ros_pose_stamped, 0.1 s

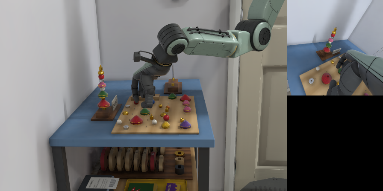R 569 365 826, 14 10 -98, 61 -79 1, 28, tips 22 23 129, 22 89 131, 8 53 89, -13 49 80. Base. Camera 276 1308 1155, 27 -92 -29, -96 -27 -4
pose: {position: {x: 0.5689, y: 0.3654, z: 0.8257}, orientation: {x: -0.943, y: -0.321, z: -0.085, w: 0.025}}
gripper: {position: 0.0284}
thumb: {thumb_x: 0.0219, thumb_y: 0.0234, thumb_z: 0.1289}
index: {index_x: 0.0219, index_y: 0.0891, index_z: 0.1306}
middle: {middle_x: 0.0081, middle_y: 0.0527, middle_z: 0.0893}
ring: {ring_x: -0.0133, ring_y: 0.0486, ring_z: 0.0797}
base: {forward: 0.0000, left: 0.0000, turn_left: 0.000}

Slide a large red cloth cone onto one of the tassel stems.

pose: {position: {x: 0.5707, y: 0.3783, z: 0.8066}, orientation: {x: -0.944, y: -0.317, z: -0.084, w: 0.029}}
gripper: {position: 0.0290}
thumb: {thumb_x: 0.0223, thumb_y: 0.0231, thumb_z: 0.1290}
index: {index_x: 0.0213, index_y: 0.0899, index_z: 0.1303}
middle: {middle_x: 0.0081, middle_y: 0.0527, middle_z: 0.0894}
ring: {ring_x: -0.0133, ring_y: 0.0479, ring_z: 0.0801}
base: {forward: 0.0001, left: 0.0000, turn_left: 0.000}
